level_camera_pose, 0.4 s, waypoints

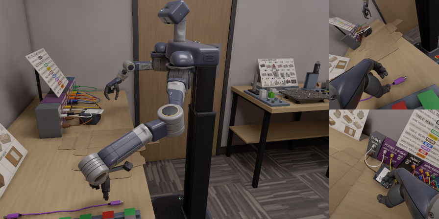R -334 495 1536, 3 98 -21, -99 0 -13, 29, tips 15 25 125, 24 69 125, 6 69 126, -10 40 66, -21 40 59. L -204 609 739, 5 99 9, 26 7 -96, 24, tips 15 -27 124, 23 -66 125, 7 -66 125, -10 -41 66, -21 -39 59. Base. Camera 667, 1 35 94, 100 -2 0
R416624634503598479401500487029t500500500i500500500m500500500r500500500l500500500 L449652435505599509526507404024t500500500i500500500m500500500r500500500l500500500 B500500500

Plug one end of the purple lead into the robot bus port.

Rr500500499l500500499 L455660436505599509529507404025l499500500
